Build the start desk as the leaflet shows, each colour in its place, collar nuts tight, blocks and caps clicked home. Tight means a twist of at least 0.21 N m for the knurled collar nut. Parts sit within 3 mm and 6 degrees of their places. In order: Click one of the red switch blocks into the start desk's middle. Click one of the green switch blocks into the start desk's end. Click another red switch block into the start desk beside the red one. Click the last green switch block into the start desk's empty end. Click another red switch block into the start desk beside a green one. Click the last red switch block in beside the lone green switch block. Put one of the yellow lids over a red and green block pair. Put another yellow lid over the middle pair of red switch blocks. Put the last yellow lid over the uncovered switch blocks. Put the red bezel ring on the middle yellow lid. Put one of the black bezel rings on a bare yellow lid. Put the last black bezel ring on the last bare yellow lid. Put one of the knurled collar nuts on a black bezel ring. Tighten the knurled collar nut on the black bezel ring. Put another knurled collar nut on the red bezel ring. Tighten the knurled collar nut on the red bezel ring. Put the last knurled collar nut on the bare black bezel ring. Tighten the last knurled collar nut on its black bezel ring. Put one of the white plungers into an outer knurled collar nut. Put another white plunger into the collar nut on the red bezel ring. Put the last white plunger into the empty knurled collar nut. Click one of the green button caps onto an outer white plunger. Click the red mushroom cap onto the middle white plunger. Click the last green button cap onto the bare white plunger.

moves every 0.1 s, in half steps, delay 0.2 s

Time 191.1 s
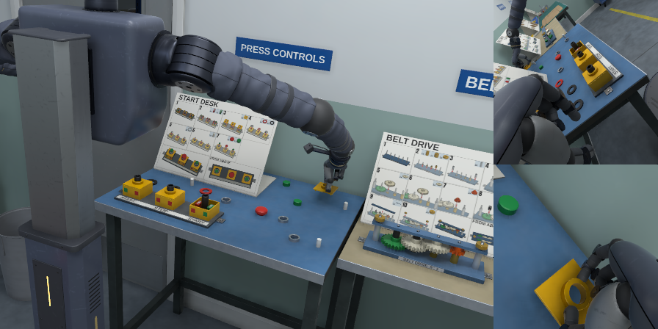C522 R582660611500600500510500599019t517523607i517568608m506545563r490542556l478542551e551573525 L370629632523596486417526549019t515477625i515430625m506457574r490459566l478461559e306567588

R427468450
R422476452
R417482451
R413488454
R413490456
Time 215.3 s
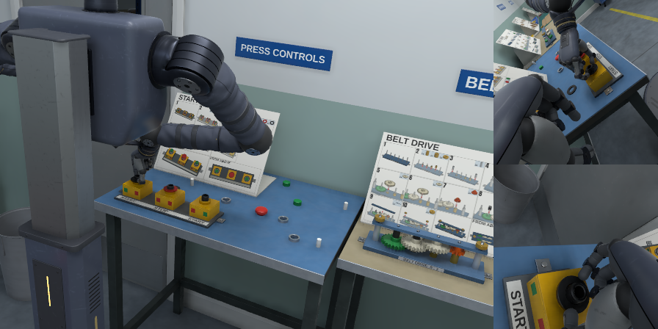C522 R426658594498600500459499591024t516520607i517573608m506544565r490542558l479541553e515599551 L369629632523596486417526549019t515477625i515430625m506457574r490459566l478461559e306567588

Rt500497500m500499505r500499504l500499504
Ri500502500m500500506l500499503
Rm500500506r500500504l500500503
R501496498m500500504r499501503l500500502
R501490498m500500503r500500502
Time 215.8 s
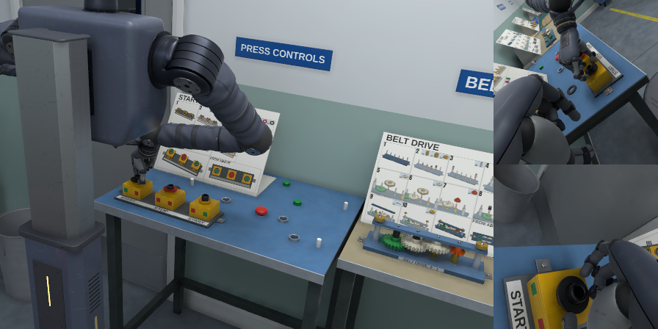C522 R426658594498600500459499591030t516516607i516578608m506543570r490541561l479540556e515599551 L369629632523596486417526549019t515477625i515430625m506457574r490459566l478461559e306567588

R502482501r500500502l500500502
R504472502500502500500
R513470509500508500500r500500502l500500501
R526474516498516499500r500499501l501499501e511488506
R536482521499524497500r500499501
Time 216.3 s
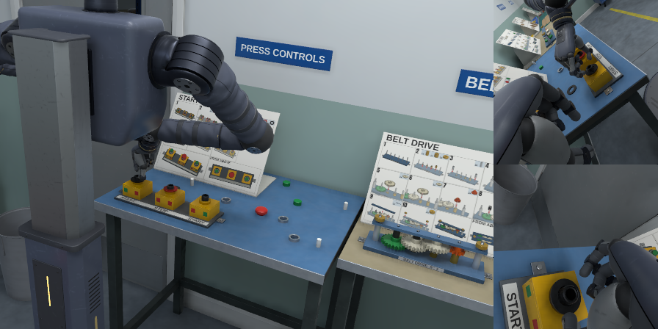C522 R427653594498600501461499592030t516516607i516578608m506543574r490541565l478540559e516598552 L369629632523596486417526549019t515477625i515430625m506457574r490459566l478461559e306567588

R548490525501530498500
R552494530501532498500
R551500532498532499500
R549504531498532499500e506498494
R547508532501532498500
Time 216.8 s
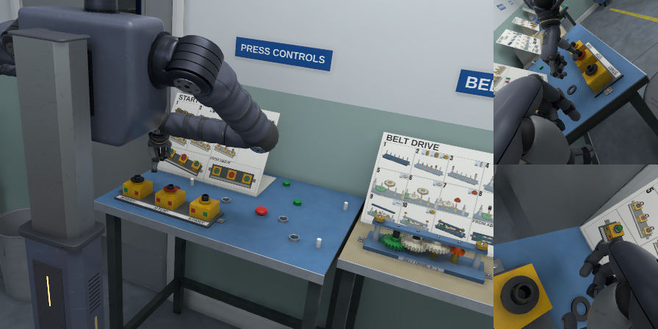C522 R439649601500600501485499599030t516516607i516578608m506543574r490540566l479539559e519597550 L369629632523596486417526549019t515477625i515430625m506457574r490459566l478461559e306567588

R545514531501530498500
R541522526500528500500
R533532520500522500500
R521542511501514498500e495510493
R511546506
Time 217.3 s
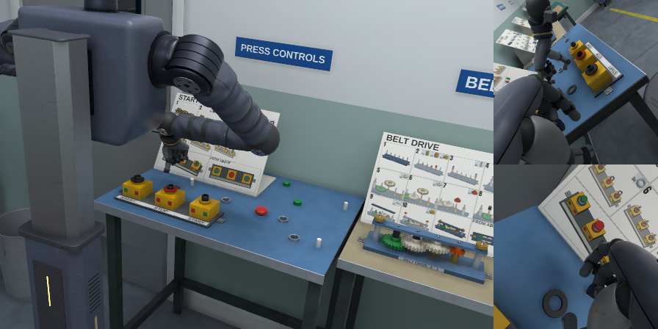C522 R451653609500600500514500599030t516516607i516578608m506543574r490540566l479539559e520598548 L369629632523596486417526549019t515477625i515430625m506457574r490459566l478461559e306567588

R505544503502502501500
R503538499500502500500
R501528498
R498518499
R498508499
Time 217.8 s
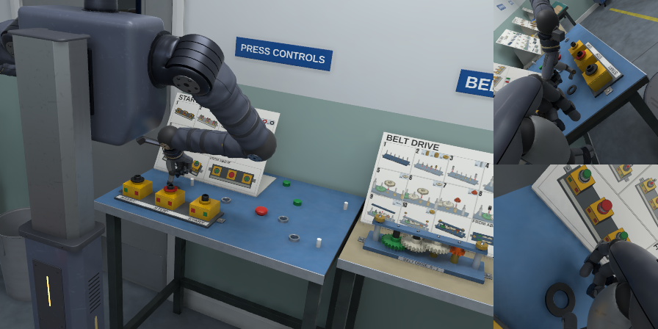C522 R453665610501600500519500598030t516516607i516578608m506543574r490540566l479539559e518602546 L369629632523596486417526549019t515477625i515430625m506457574r490459566l478461559e306567588

hold
hold
R500504500
R500510500
R500516500
R500518500501500503500
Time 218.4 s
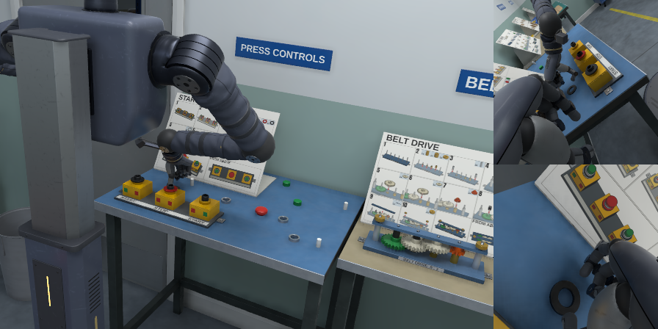C522 R453667610501600500519500598030t516516607i516578608m506543574r490540566l479539559e517603545 L369629632523596486417526549019t515477625i515430625m506457574r490459566l478461559e306567588

R500516500
R502512501
R500510500e497500505
R500508500
hold
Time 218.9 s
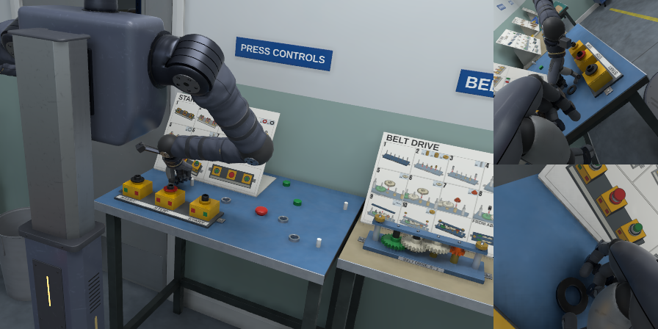C522 R453671610499600501519500598030t516516607i516578608m506543574r490540566l479539559e516604544 L369629632523596486417526549019t515477625i515430625m506457574r490459566l478461559e306567588

hold
hold
Rt500505500i500495500
hold
Ri501495500
Ri501495500
